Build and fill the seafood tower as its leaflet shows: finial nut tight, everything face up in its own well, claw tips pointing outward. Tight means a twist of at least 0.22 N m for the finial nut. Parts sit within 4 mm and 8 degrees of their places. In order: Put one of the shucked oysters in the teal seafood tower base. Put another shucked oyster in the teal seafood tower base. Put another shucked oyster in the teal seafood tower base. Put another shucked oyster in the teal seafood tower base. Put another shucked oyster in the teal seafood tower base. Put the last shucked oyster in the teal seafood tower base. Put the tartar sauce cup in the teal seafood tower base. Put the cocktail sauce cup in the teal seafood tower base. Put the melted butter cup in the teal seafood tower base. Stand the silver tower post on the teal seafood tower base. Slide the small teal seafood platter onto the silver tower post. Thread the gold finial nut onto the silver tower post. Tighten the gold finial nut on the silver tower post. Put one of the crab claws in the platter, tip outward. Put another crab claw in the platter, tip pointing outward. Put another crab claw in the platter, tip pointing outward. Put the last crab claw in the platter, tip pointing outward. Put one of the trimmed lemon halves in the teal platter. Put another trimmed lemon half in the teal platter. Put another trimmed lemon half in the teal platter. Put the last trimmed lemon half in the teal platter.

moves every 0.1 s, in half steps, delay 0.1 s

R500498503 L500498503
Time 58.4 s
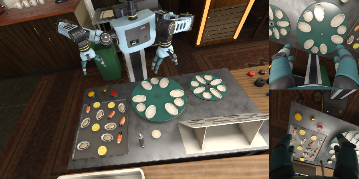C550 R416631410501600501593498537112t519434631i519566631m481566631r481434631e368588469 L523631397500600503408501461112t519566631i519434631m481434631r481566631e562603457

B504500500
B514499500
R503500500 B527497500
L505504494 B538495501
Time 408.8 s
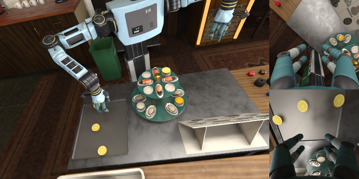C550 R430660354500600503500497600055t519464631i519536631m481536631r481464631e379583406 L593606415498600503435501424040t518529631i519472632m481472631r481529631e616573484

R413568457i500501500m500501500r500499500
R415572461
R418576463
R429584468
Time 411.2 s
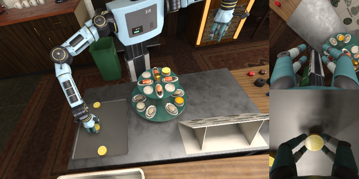C550 R404699341500600502500498600036t519475631i519527631m481527631r481474631e387595396 L593606415498600503435501424040t518529631i519472632m481472631r481529631e616574484

Rt500504499i500493498m500494499r500506498
Rt500507498i500488497m500489497r500511497
Rt500509497i500486496m500486496r500514496
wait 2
Rr500512497
hold
R502498504
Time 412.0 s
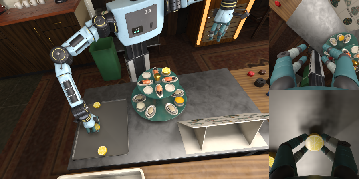C550 R404699341500600502500498600033t519476630i519525631m481525631r481476631e387595396 L593606415498600503435501424040t518529631i519472632m481472631r481529631e616574484

hold
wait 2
R500488503
R500476503
R500458503
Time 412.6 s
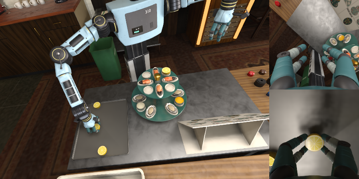C550 R405699341500600502500498600033t519476630i519525631m481525631r481476631e387595396 L593606415498600503435501424040t518529631i519472632m481472631r481529631e616574484

R503444502
R519426504
R541414508
R563414511
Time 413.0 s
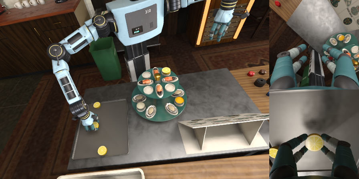C550 R405691341500600501500499600033t519476630i519525631m481525631r481476631e384591399 L593606415498600503435501424040t518529631i519472632m481472631r481529631e616574484

R579418513
R590422516
R594424516
R596424518
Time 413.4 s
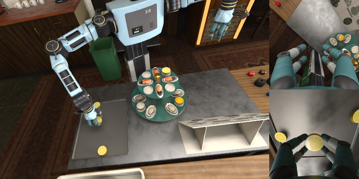C550 R417677343500600501500499600033t519476630i519525631m481525631r481476631e382588401 L593606415498600503435501424040t518529631i519472632m481472631r481529631e616574484

R596424518
R597426516
R598426514
R597426516
